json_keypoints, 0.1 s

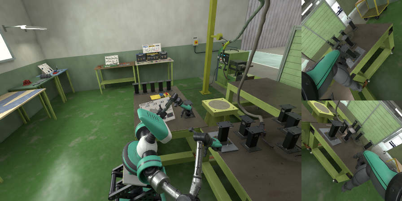R 520 -208 347, 9 4 -99, 93 34 10, 71, tips 15 -12 123, 16 105 124, 6 43 74, -10 40 66, -21 39 60. L 519 213 344, 10 -4 -99, -93 35 -10, 71, tips 15 12 123, 15 -104 124, 6 -44 74, -10 -40 66, -21 -39 60. Base. Camera 107 -841 1075, 7 89 -44, 99 -12 -8
{"right": {"points": [508.5, -212.9, 466.7, 477.2, -223.8, 342.7, 562.6, -192.4, 352.1], "thumb": [14.8, -12.0, 123.0], "index": [15.6, 105.4, 123.8], "middle": [6.0, 43.4, 74.3], "ring": [-9.7, 40.3, 65.9], "little": [-21.3, 38.9, 59.8]}, "left": {"points": [507.5, 217.1, 463.7, 476.4, 228.6, 339.7, 561.7, 197.0, 349.1], "thumb": [15.2, 12.4, 122.7], "index": [15.3, -104.2, 124.2], "middle": [6.0, -43.9, 74.4], "ring": [-9.5, -39.9, 65.8], "little": [-21.5, -38.6, 59.8]}, "base": [0.0, 0.0, 0.000]}

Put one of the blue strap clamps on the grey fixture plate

{"right": {"points": [508.9, -212.8, 466.4, 477.6, -223.8, 342.4, 563.0, -192.3, 351.8], "thumb": [14.8, -11.3, 123.3], "middle": [6.0, 43.2, 74.9], "ring": [-9.8, 40.5, 65.9], "little": [-20.8, 38.9, 59.2]}, "left": {"points": [508.0, 217.2, 463.4, 476.7, 228.8, 339.3, 562.3, 197.1, 348.7], "thumb": [15.0, 12.8, 123.4], "index": [14.8, -105.2, 123.9], "middle": [6.0, -43.9, 74.2], "ring": [-9.5, -40.0, 65.8], "little": [-21.0, -38.9, 60.2]}, "base": [-63.6, 8.7, 0.001]}
